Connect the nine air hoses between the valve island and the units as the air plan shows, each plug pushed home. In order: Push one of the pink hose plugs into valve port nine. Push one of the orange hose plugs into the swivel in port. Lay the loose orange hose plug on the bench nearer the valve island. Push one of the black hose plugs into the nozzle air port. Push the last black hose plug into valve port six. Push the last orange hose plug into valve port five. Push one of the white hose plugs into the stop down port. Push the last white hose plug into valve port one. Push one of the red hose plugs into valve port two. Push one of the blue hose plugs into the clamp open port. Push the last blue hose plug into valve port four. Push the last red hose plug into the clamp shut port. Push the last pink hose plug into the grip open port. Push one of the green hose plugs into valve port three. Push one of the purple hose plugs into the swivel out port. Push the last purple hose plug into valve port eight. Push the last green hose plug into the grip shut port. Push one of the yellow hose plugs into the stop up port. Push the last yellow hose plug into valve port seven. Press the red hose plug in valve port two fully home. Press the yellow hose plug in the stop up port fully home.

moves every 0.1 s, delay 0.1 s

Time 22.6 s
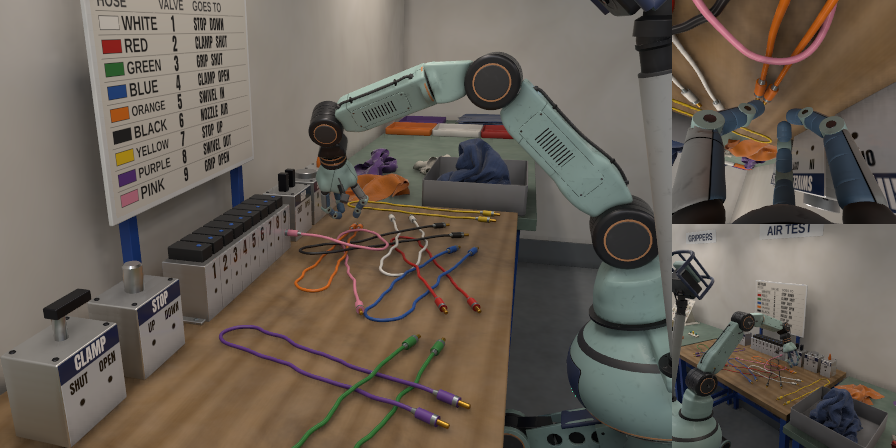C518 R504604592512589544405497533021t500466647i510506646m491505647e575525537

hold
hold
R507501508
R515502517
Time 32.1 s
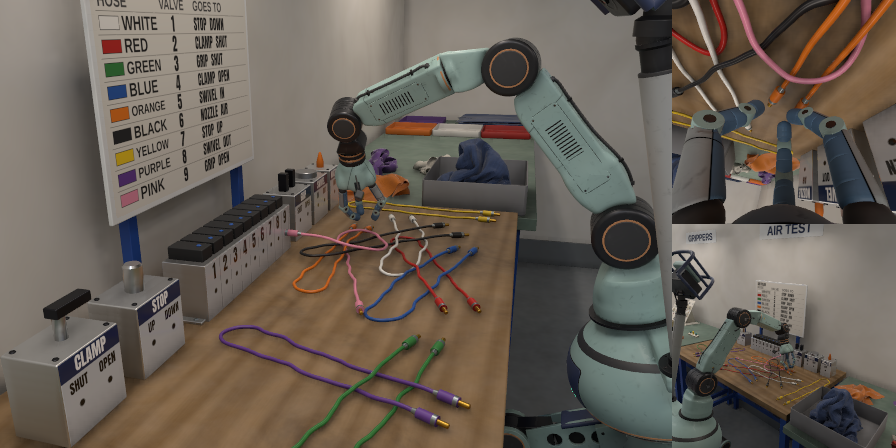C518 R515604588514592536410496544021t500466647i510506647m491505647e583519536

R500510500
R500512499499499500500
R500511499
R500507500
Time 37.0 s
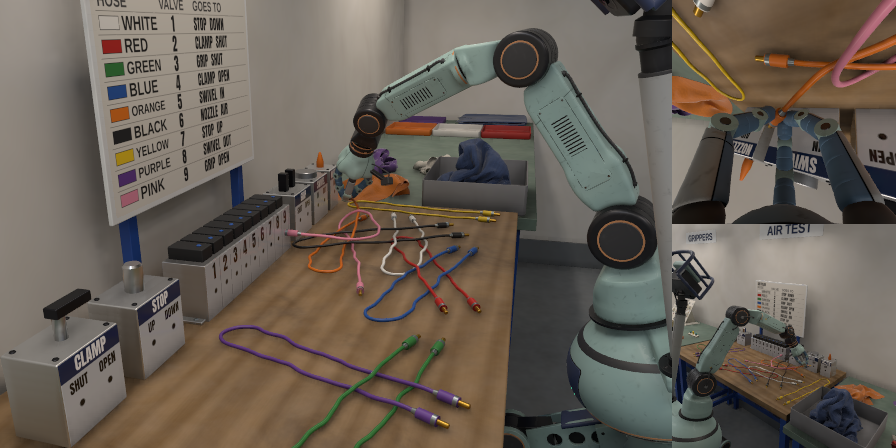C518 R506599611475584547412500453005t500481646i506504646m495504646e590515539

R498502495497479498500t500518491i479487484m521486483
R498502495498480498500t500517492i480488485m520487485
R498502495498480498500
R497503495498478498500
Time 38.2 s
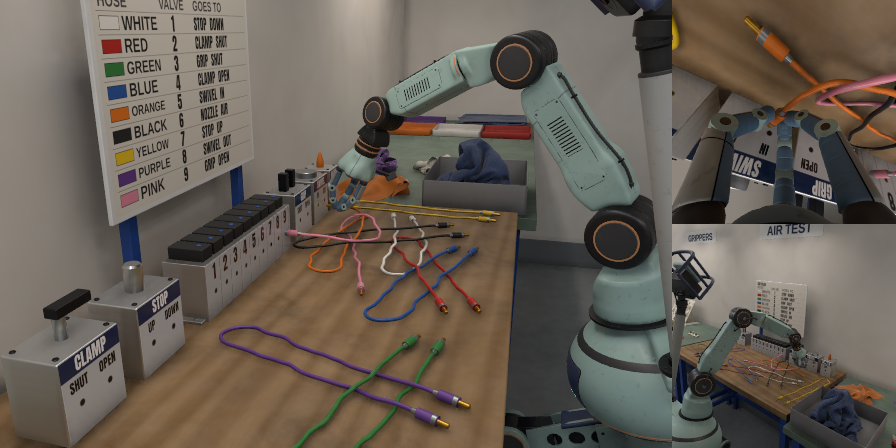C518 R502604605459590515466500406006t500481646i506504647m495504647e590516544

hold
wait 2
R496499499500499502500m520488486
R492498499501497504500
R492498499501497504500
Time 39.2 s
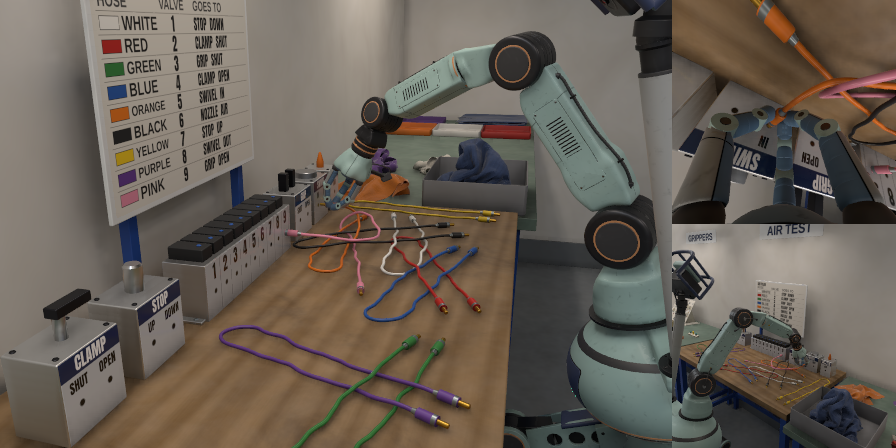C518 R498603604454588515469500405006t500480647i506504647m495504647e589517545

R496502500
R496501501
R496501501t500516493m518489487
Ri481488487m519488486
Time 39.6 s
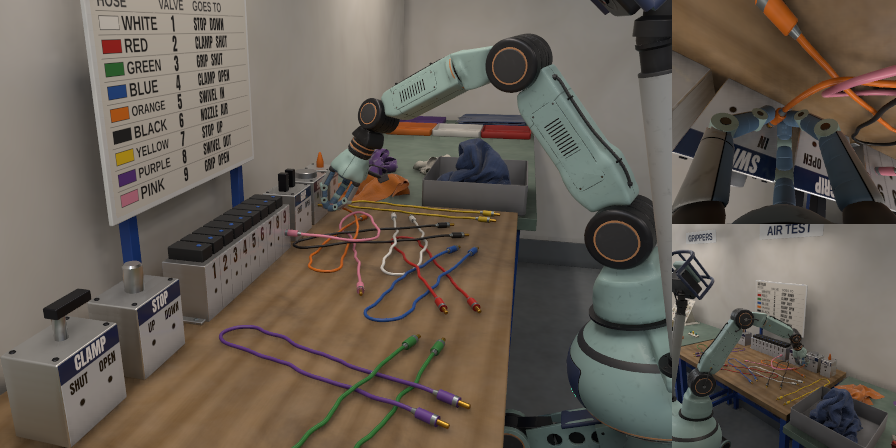C518 R496604605454588515469500405006t500480647i506504647m495504647e588518545

R498500500t500518492i479487485m521487484
Rt500520490i477486482m523486482
Rt500521490m524486481
Rt500520490
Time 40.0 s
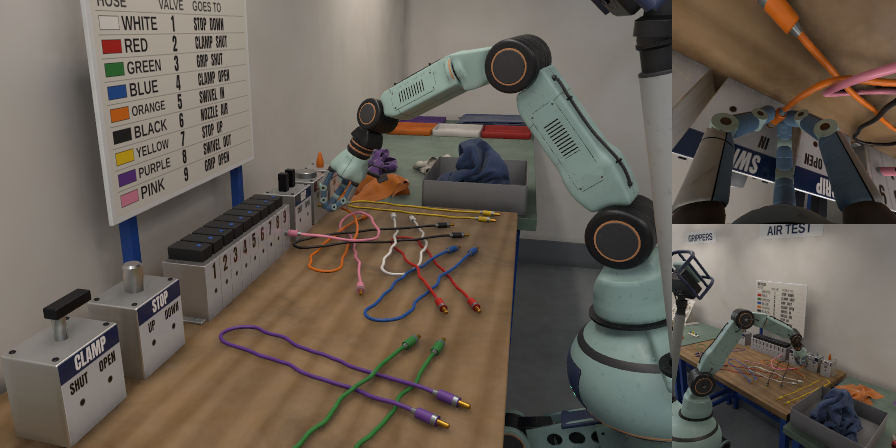C518 R496604605454588515469500405006t500481647i506504647m495504647e588518545

Rm523486482
R497500501i478486483
R495500501t500519491m522486483
R495500501
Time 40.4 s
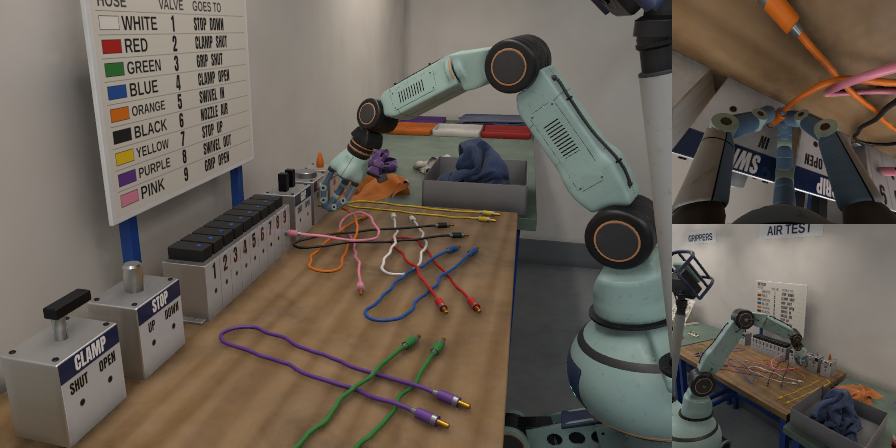C518 R496604605454588515469500405006t500481647i506504647m495504647e588518546

hold
hold
hold
hold
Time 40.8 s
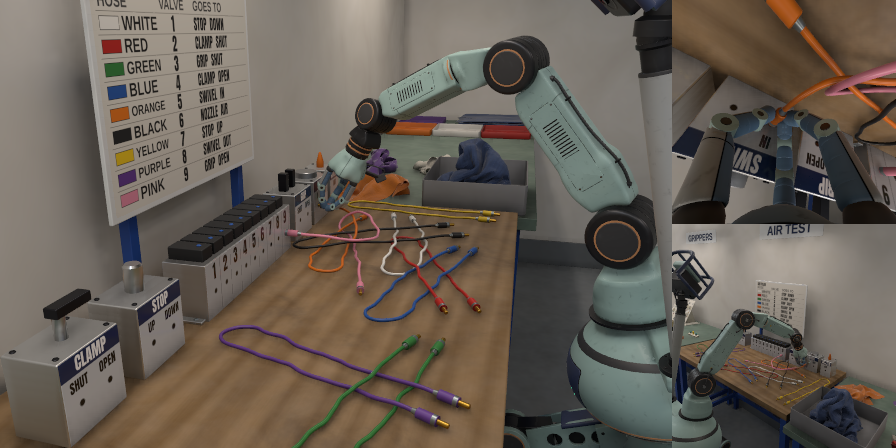C518 R495603605454588515469500405006t500481647i506504647m495504647e587519546

R495500501m521487483
R491500502i479487484
R489500503t500518491
R488500503501499501500t500519491i478487483
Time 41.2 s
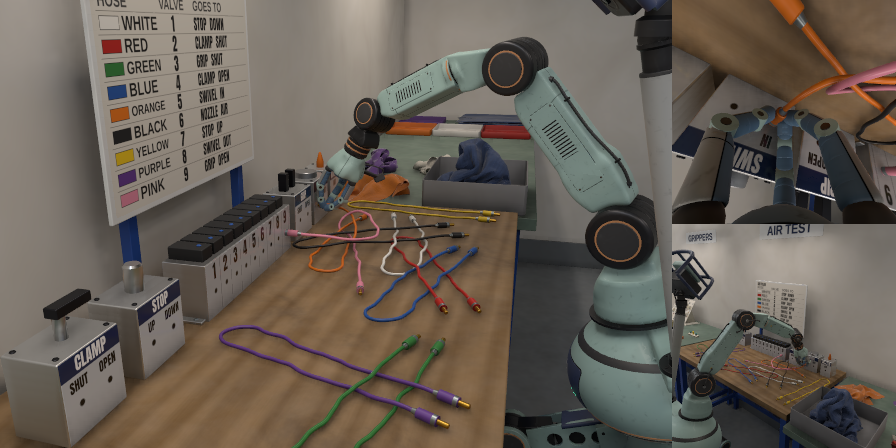C518 R494603606455588515469500405006t500481647i507504647m497504646e586520547

R487500503i476486482m521486483
R489501503t500520490i474485481m521486483
Rt500520490i472485479m520485483
hold
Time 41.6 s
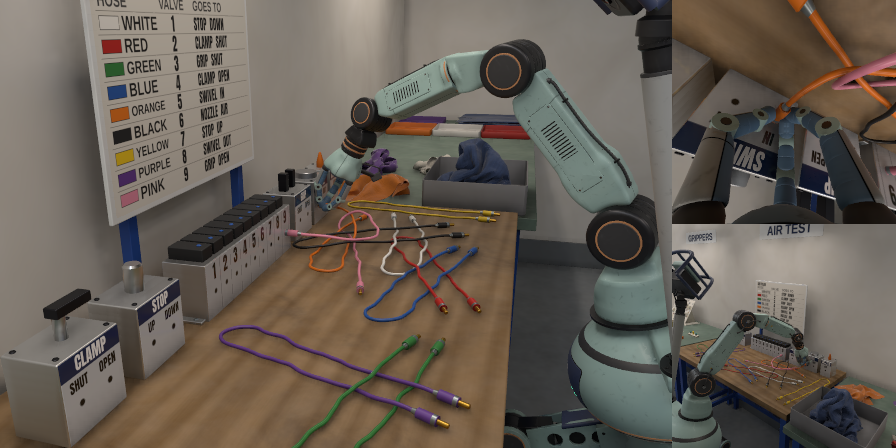C518 R492603606454587515469500405006t500481646i510504648m501503645e585520547

R495502501m518486483
R498502500i471486479
R498502500i472486480m517486484
Rt500519491
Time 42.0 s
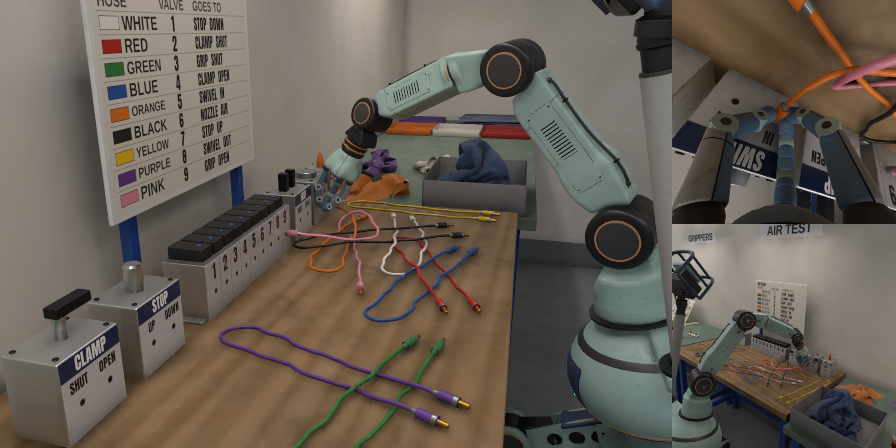C518 R492603606454587515469500405006t500482646i510504648m500503645e586520547

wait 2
R492502502
R488502503
R486502504
R485502504m516487485
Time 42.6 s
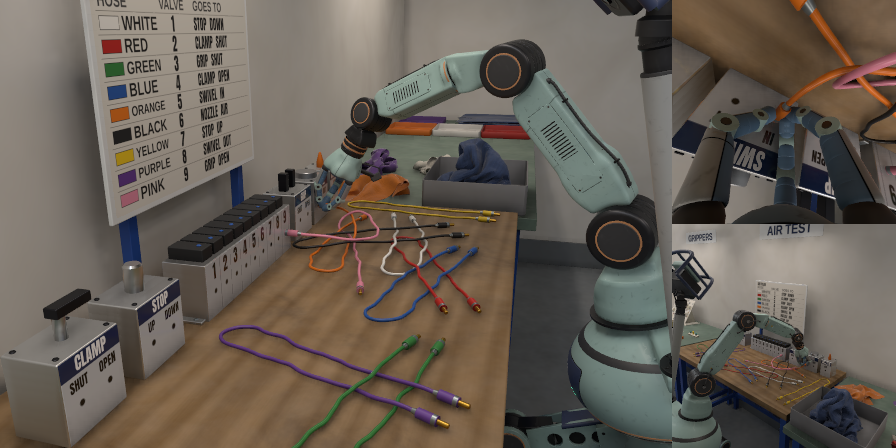C518 R492603606454587515469500405007t500482646i511504648m502503644e585521547

R486503504t500518491
R488503504i471487481m513487487
R492503502t500516492m511488487
R496503501
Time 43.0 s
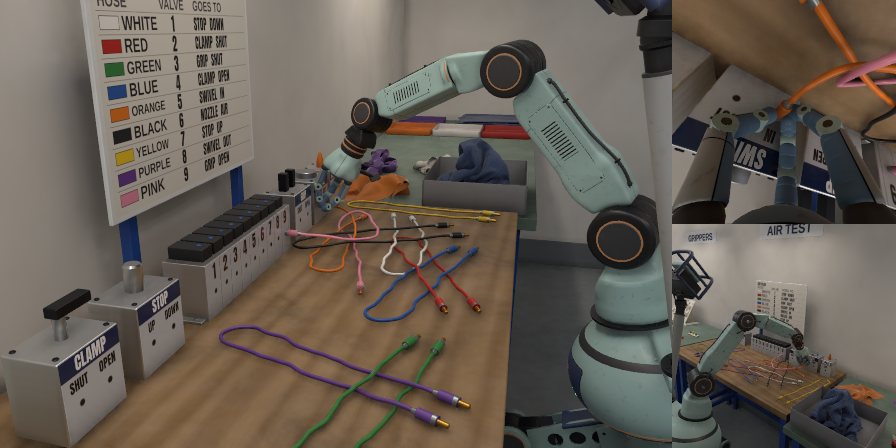C518 R491603606452586516470501405009t500483645i514504649m505503644e586520547

R497503500t500515493i471487481m511488488
hold
R496503500t500516493i471487481m512487487
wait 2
R498503500
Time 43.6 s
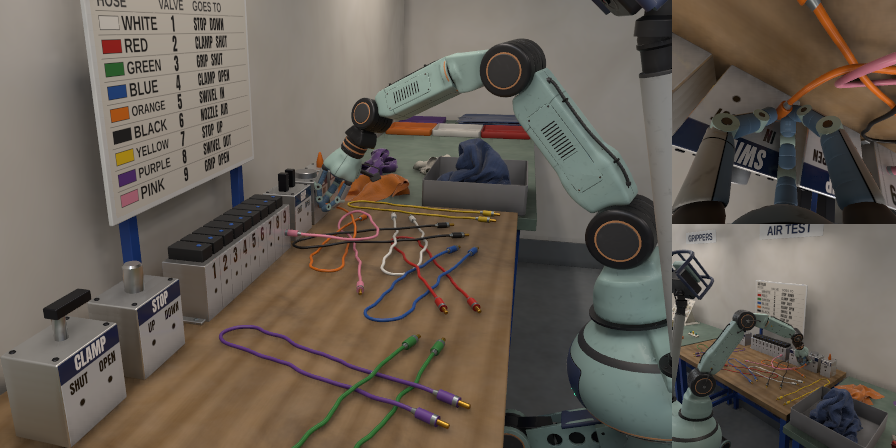C518 R491603606452586516470501405008t500483646i513504649m504504644e586520547

R501503499
Rt500515493i472487482
Ri473487482m513488487
Rt500514493
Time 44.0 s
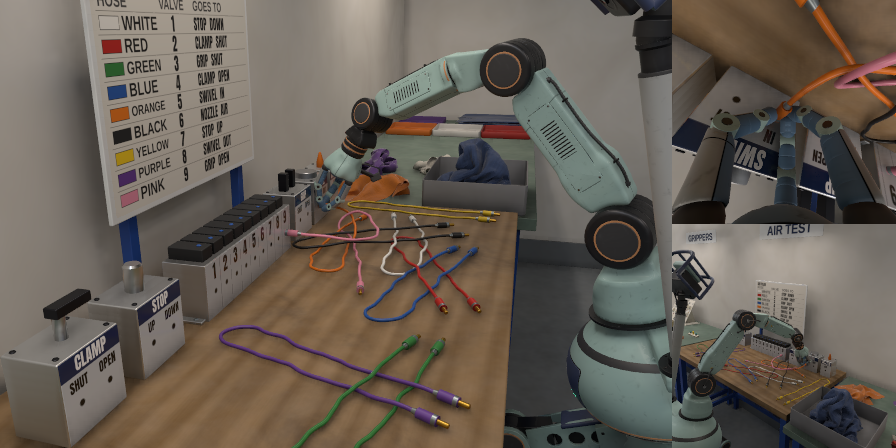C518 R492603606453587516470501405007t500483646i512505649m503504644e586520547

Rm513488488
Rt500497499i491497494m493505504
Rt500486499i498501498m486508508
Rt500488497m483511508
Rt500487497m481513507
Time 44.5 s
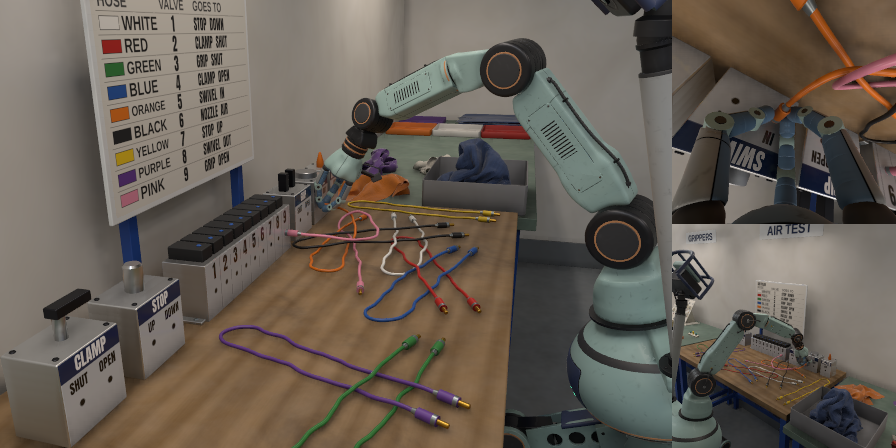C518 R492603606453587515470500405013t500475645i512506648m498506647e586520547

Rt500492501m483512506
Rt500497503i499499499m483511506
Rt500501503i499498498m484508505
Ri499497497m485504503
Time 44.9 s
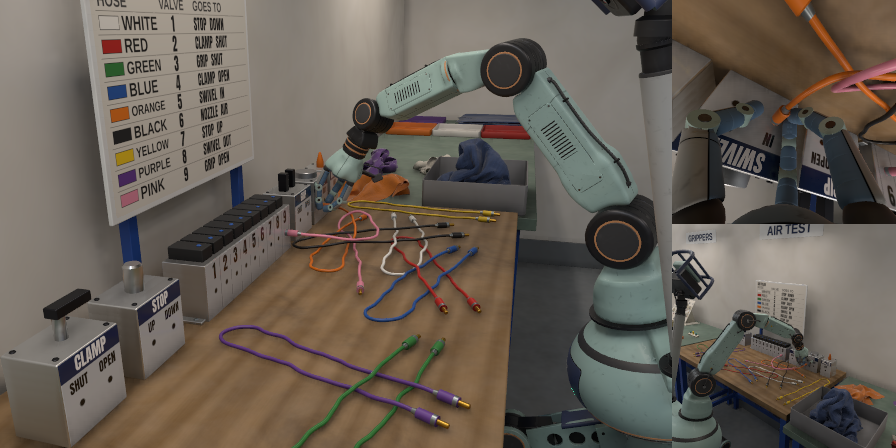C518 R493603606453587515470500405023t500467646i510507647m495511650e586520547

Ri499497497m487501502
Ri499496498m487498502
Rm487497503
Ri498497500m487497503
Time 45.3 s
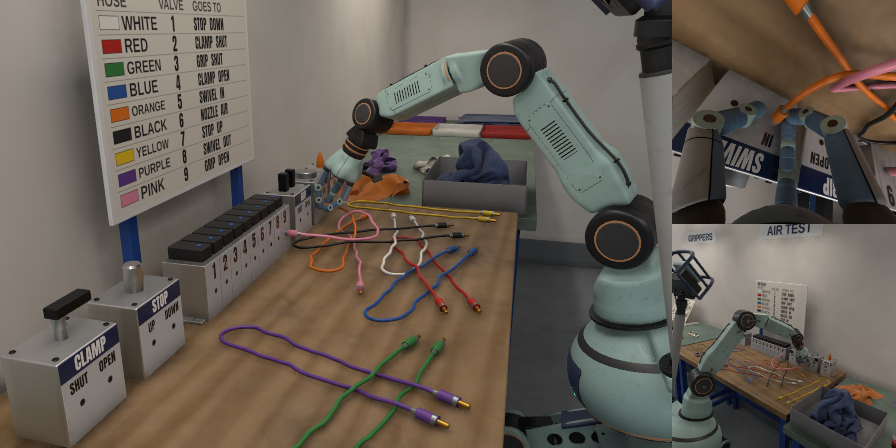C518 R493603606453587515470500405019t500468646i510505645m497508647e586520547

Ri498499501m486497504
R498500501i498500502m486497505
R501500499i498502502m488497504
R504500498i499502501m490497504
R505500497i501501500m493499503
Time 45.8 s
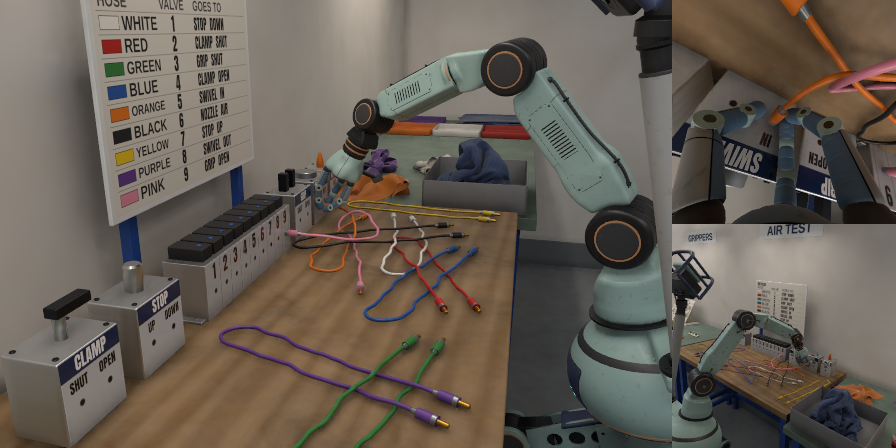C518 R493603605453587515470500405019t500468646i509505648m493507649e587519546

R505500498i501500499m500502501
R503500499m507503497
Rt500499500m505502497
Rm501500498
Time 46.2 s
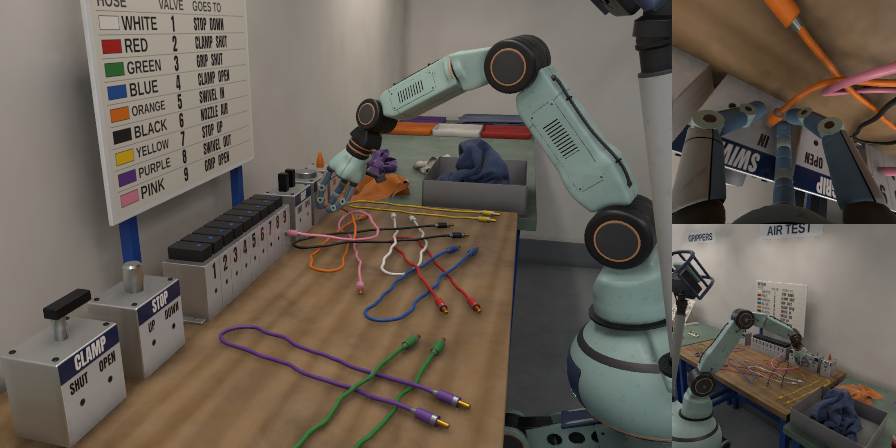C518 R495603605453587515470500405020t500468646i509506647m492507650e588518545

Rt500499501m499498498
Rt500499501m499498498
hold
R501500499499500499500
R507502496498499496500
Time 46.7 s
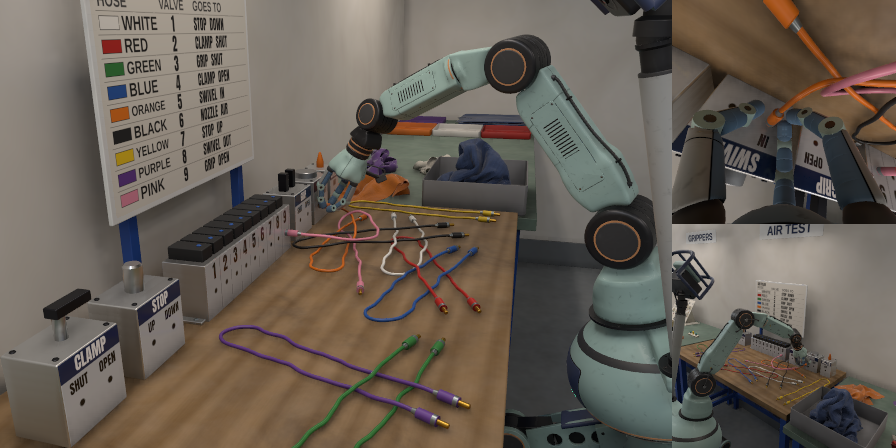C518 R495603604454587515470500405020t500466647i510506647m492505647e588518545

R512503493498499493500
R510502495498499495500
hold
hold
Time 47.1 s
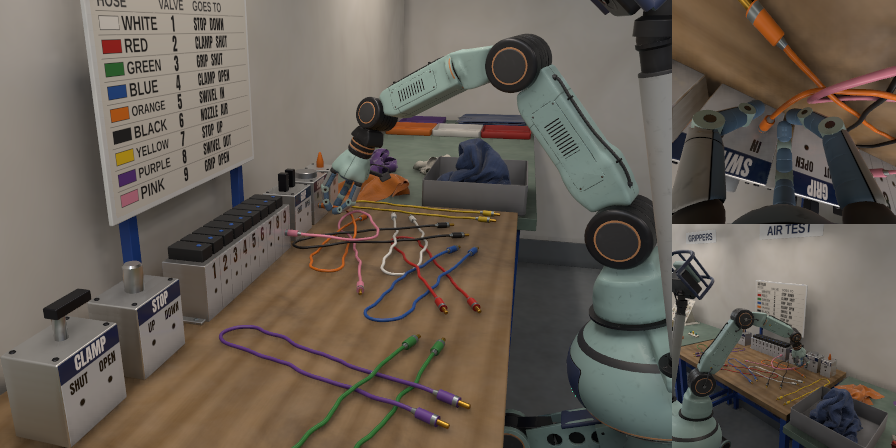C518 R499604602459591512471500404020t500466647i510506647m492505647e588518545

hold
Rt500506500i499499500
hold
R500500501t500506500
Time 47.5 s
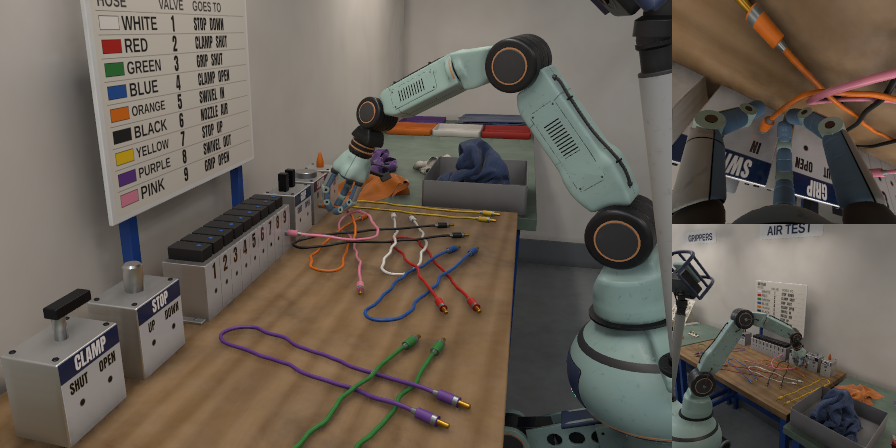C518 R499604603460591512471499404017t500471647i509505647m492505647e588518545

R500500502t500506500
R501500502t500506500
R501500502t500506500
R501500503t500506500
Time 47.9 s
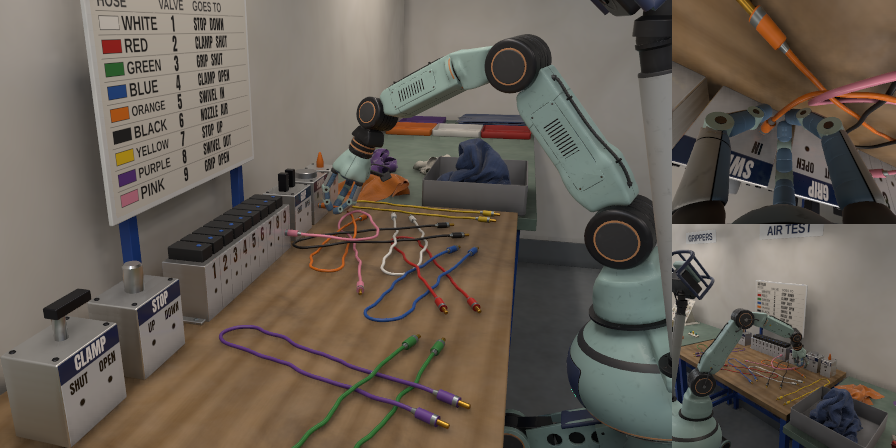C518 R499604603460591512471499404013t500477647i509505647m492505647e588518545

R501500503t500506500
Rt500506500
Rt500506500
Rt500506500
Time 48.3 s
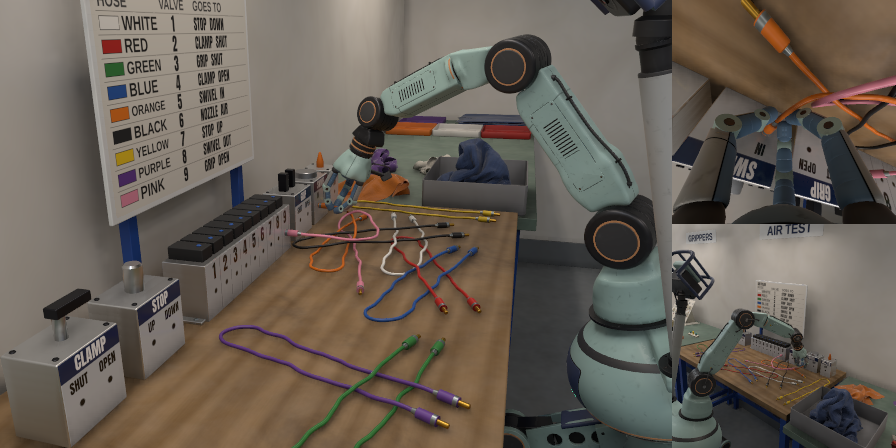C518 R499604604460591512471499404008t500484647i509505647m492505647e588518546

Ri499499499m501499499
Rt500508496i490494495m510494495
Rt500512493i484490491m515490491
Rt500510495i488492493m511493494
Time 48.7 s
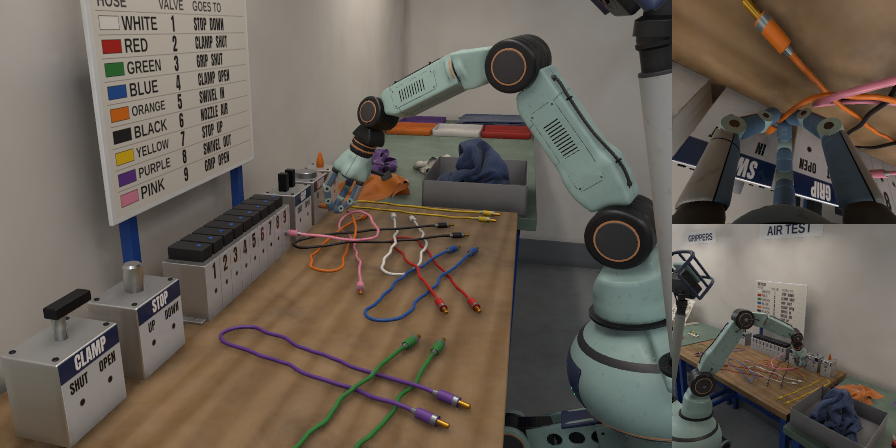C518 R499604604460591512471499404003t500486647i506505646m494504646e588518546

Rt500508496i491494495m509495495
Ri493494496m508496496
Rt500507497i494495496m507496496
R499500500
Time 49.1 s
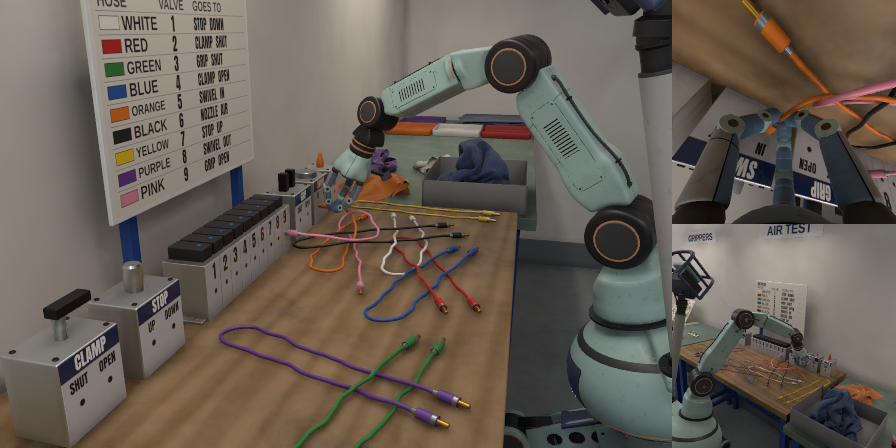C518 R499604604459591512471499404003t500486647i506505646m494503646e588518546

R494500501t500507497i494495496
R489501503t500506497m506496496
R486501504501500500500m506496497
R485501505t500507497
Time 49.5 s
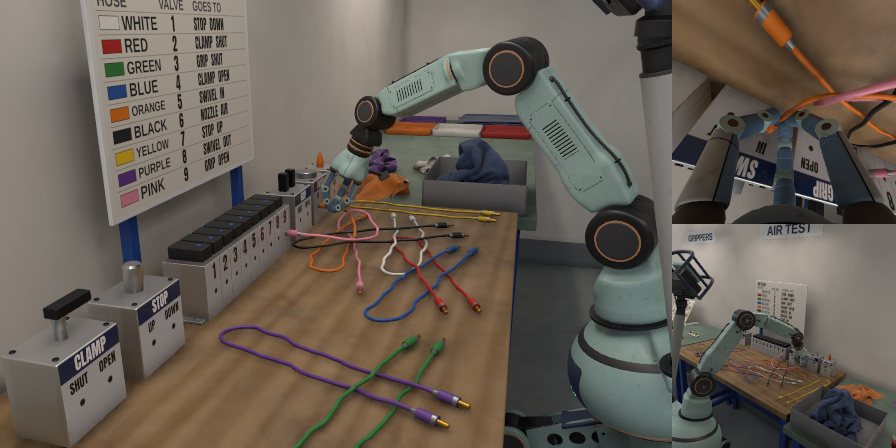C518 R498604605460591512471499404003t500486647i507505647m496505645e587519546

R486500504t500509496i489493493m506493496
R487501504t500511495i485493491m506492495
hold
R489501503
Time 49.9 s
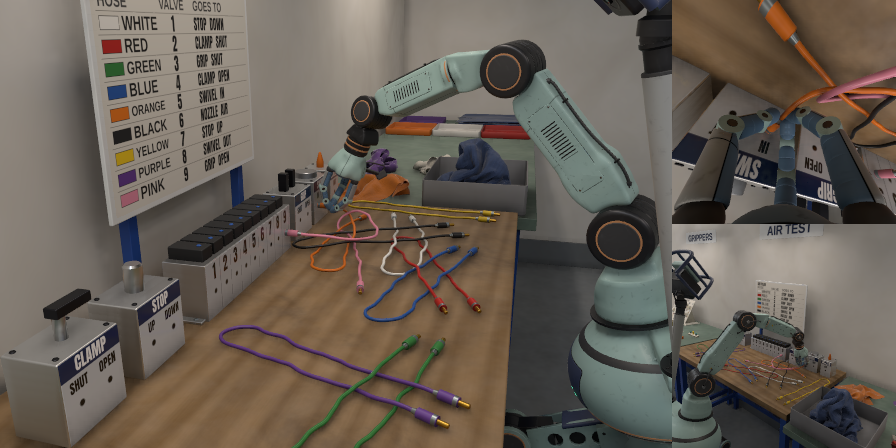C518 R497604605461591512470500405004t500486647i510504647m500505644e585521547

R494501501i484493491m506492495
R499501499t500512495
R499501499m507492495
Ri484493491
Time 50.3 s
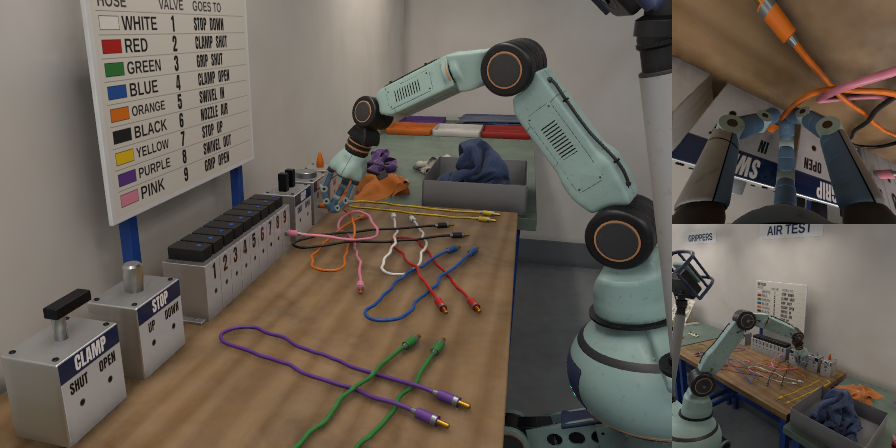C518 R497604605460591513470500404003t500486647i510504647m499504644e586519547

Rt500511495m507492495
Rt500510495i485493491m506493495
Rt500494499i500502499m492501502
Rt500489497
R498501500t500489497
Rt500486498m490501504
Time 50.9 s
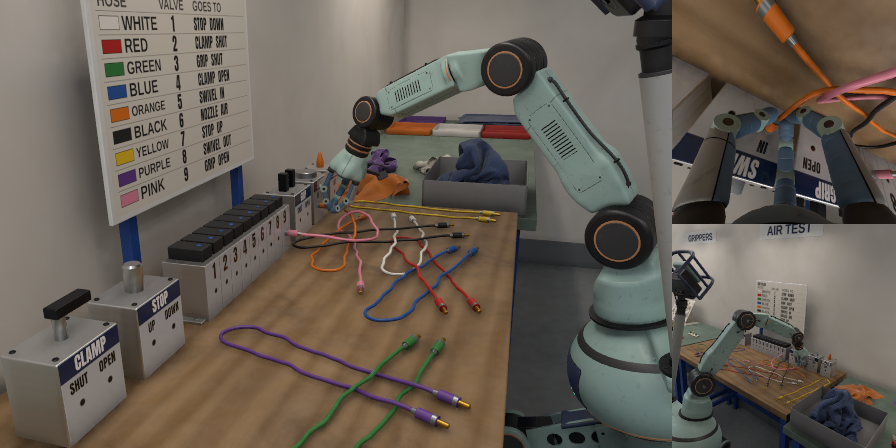C518 R497604605460591512471500404010t500479645i511505647m496505645e586519547

Rt500487502m488500505
Rt500492503m487498505
Rm492497502
Rm499496499
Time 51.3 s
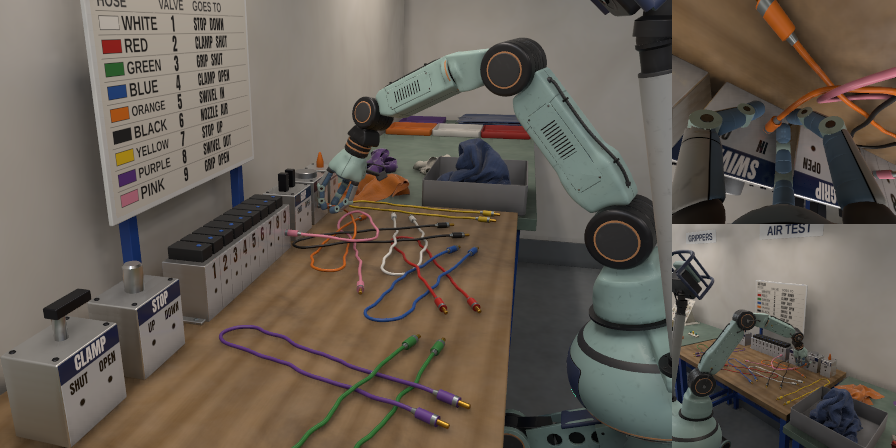C518 R497604605460591512471500404026t500466646i510505646m484506650e586519547

Rm505495497
hold
Rm505496498
hold
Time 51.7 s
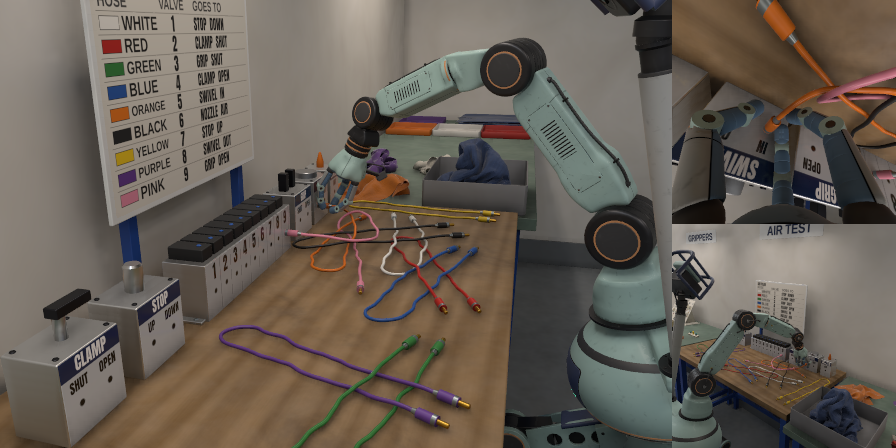C518 R496604605460591512471500404025t500466647i510505646m485505649e586520547

hold
R503492500
R506483500500502500500
R510475500500510500500
R511473499499520500500
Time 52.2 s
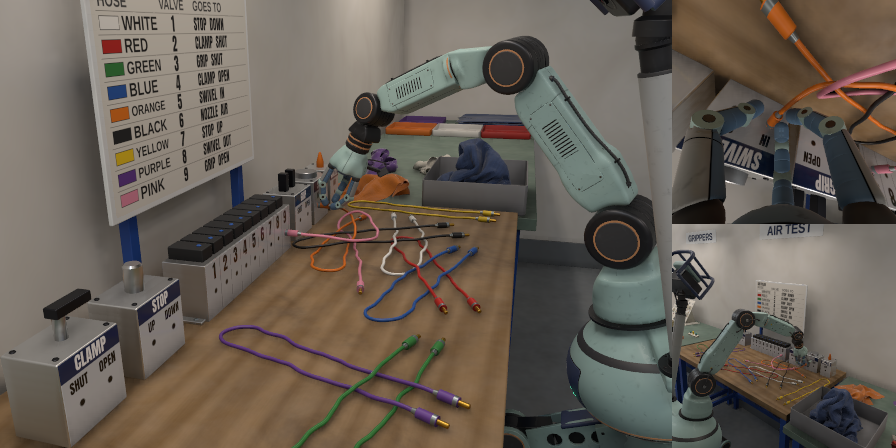C518 R498600605460591514468500405022t500466647i510505646m488502648e589517544

R510478500500525501500
R508487501500527501500
R506493502500528500500
R505497502500529500500
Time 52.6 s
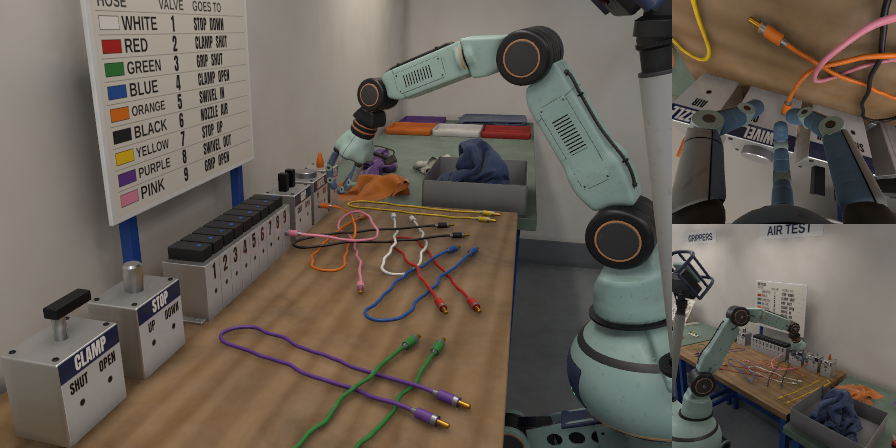C518 R503591606467590527435499424022t500466647i510505646m489502647e592514540

R505499503500530501500
R505500503500531501500
R505501504500533500500
R505503504500535500500
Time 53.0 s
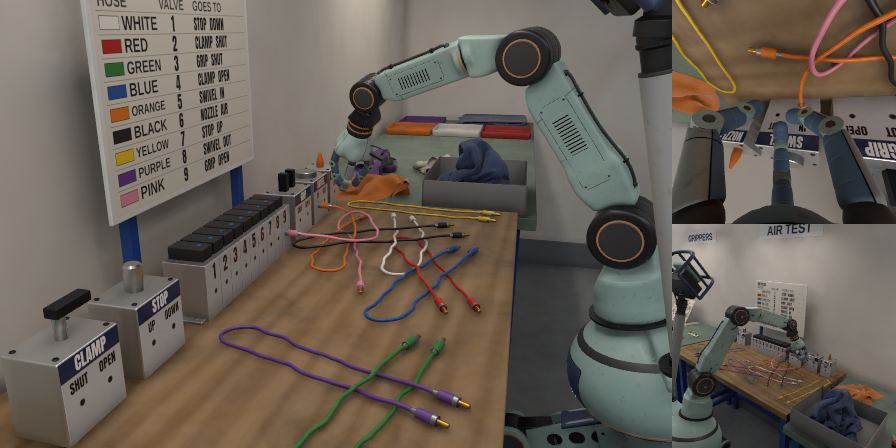C518 R505591607481590539408498460022t500466647i510505646m489502647e589516539

R505505506501537501500
R506508506501539501500
R507511507501540500500
R506513508501539500500
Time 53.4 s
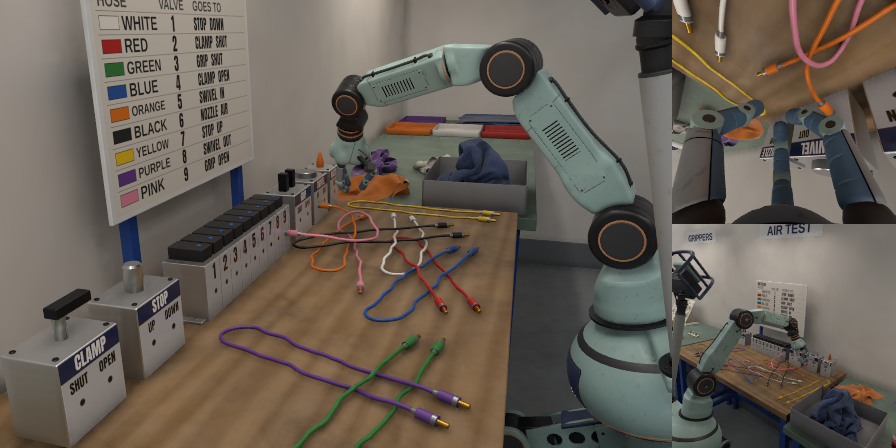C518 R508593609501590544400497507022t500466647i510505646m489502647e583520542

R506517507501536500500
R506520506501531500500
R505519504501518500500
R503516503501507500500
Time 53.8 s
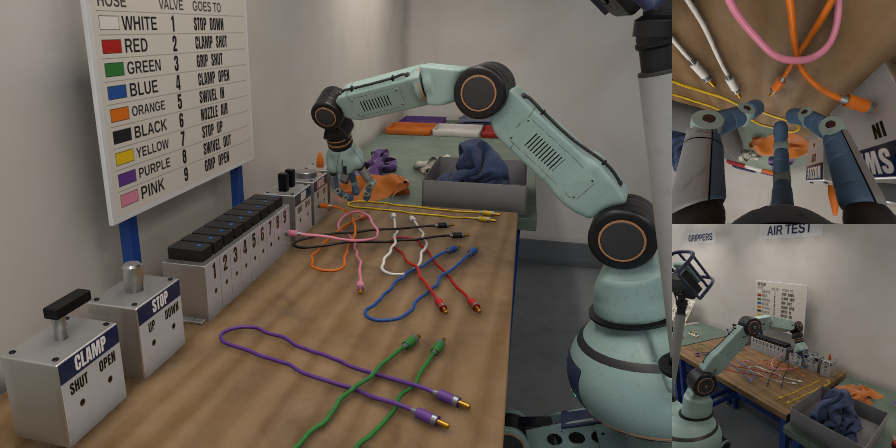C518 R512601613525589538420497560022t500466647i510505646m489502647e572533548

R502508501
R500503500
R500501500500500500500
R500500500
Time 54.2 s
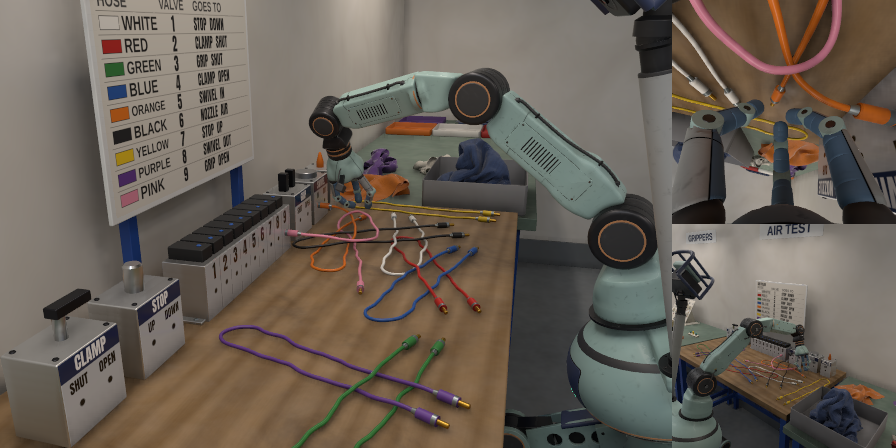C518 R512604613526589538422496562022t500466647i510505646m489502647e571534549

hold
hold
hold
R500505500499498500500
R501510501499495501500
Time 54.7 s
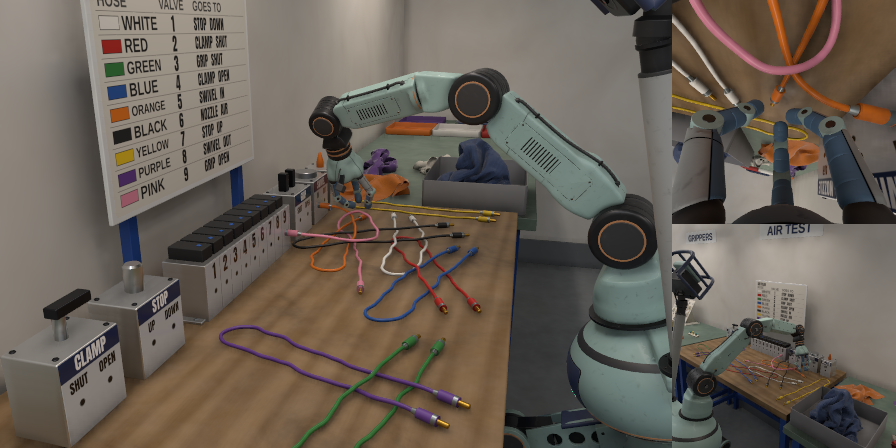C518 R512605613526589538421497562022t500466647i510505646m489502647e571533549

R502512501499493501500
R502510501499494501500
R501506501
R501503500500499500500
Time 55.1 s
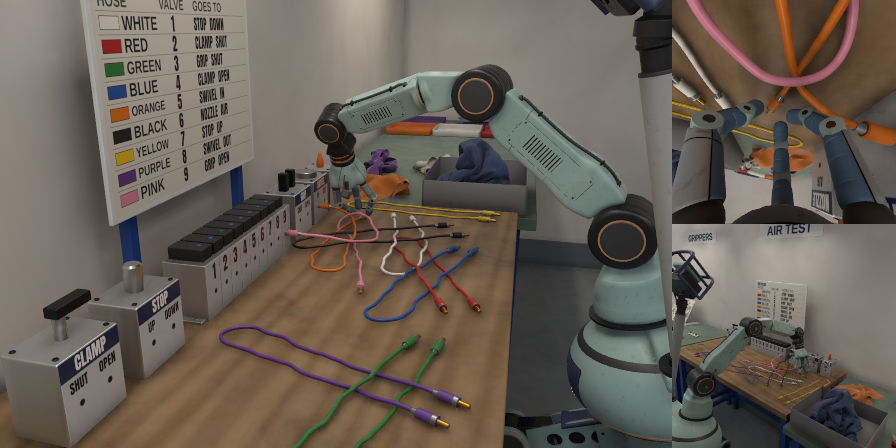C518 R513608613521590538417496556022t500466647i510507647m489502647e573532548

hold
hold
hold
R500500500500501499500
R501499500501502499500
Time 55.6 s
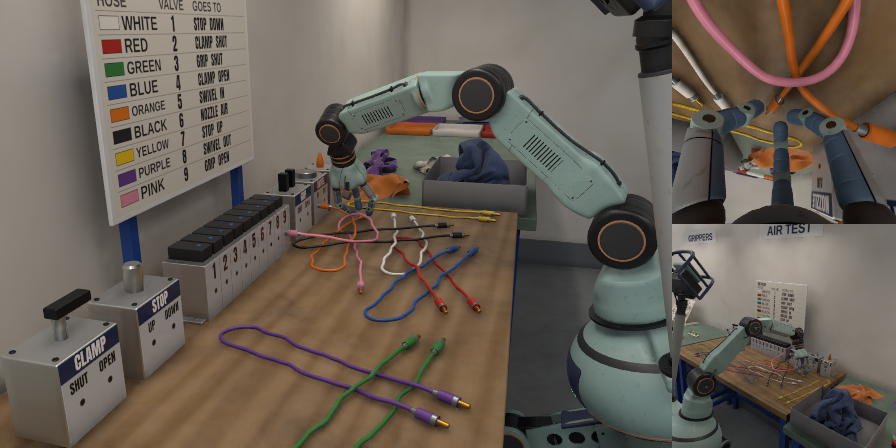C518 R513608613522590538417496556022t500466647i509507647m489502647e573532548

R501503500501501499500
R501507499
R504507497
R508504495
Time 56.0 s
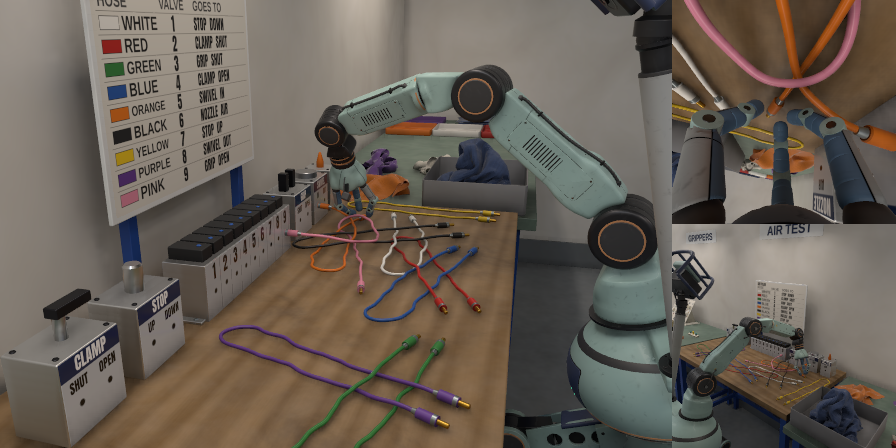C518 R513610613522590538418496557022t500466647i509508647m489502647e572532548

R510503494
R510503494
R507503495
R503504497i502498500
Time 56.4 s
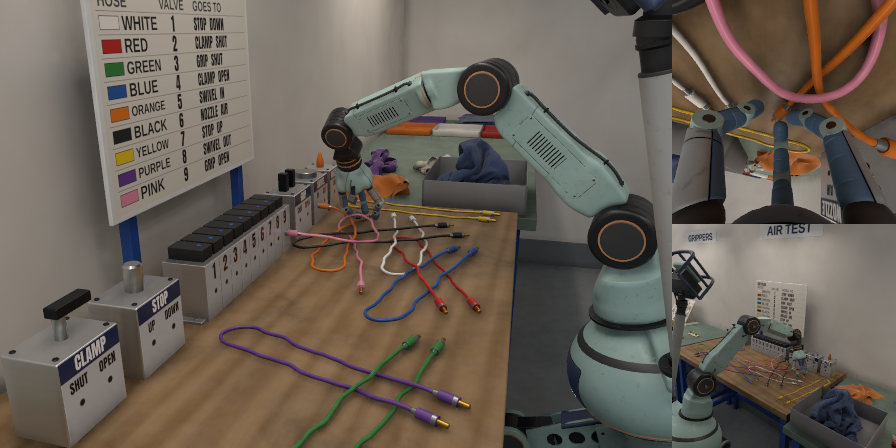C518 R517611611522590538418496557022t500466647i509507646m489502647e575528546

Ri501499500
hold
hold
hold
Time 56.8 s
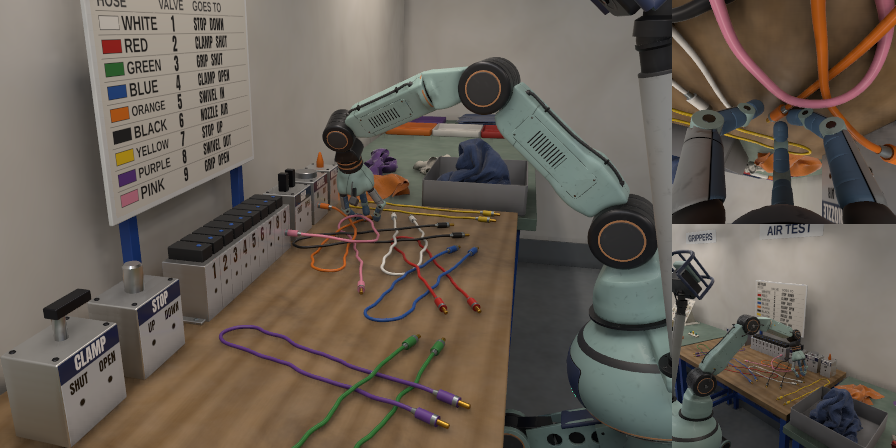C518 R517611610523590538418496557022t500466647i509507646m489502647e575528546

hold
R498503502499503500500
R495504505498505501500
R496504504
R498502502i501503501
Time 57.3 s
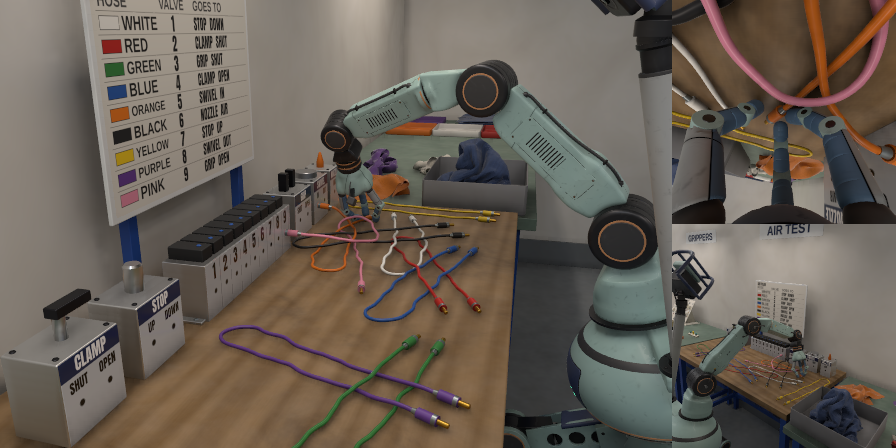C518 R517612611523590536420497560021t500466647i509504646m489502647e574530548

Rt500501500i503507503
R498501501500501500500i504510504
Rt500502499i505513504
Rt500501500i507515505
